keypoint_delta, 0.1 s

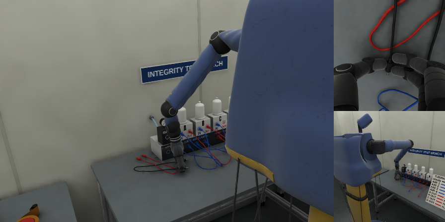R 32 794 1314, 13 99 1, -8 0 100, 9, tips 0 -17 159, 15 15 160, -15 15 161. Base. Camera 799, -2 32 95, 100 6 0

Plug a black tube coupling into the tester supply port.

R500500500501501495500501504t500498500i500496500m500501499 B500500500
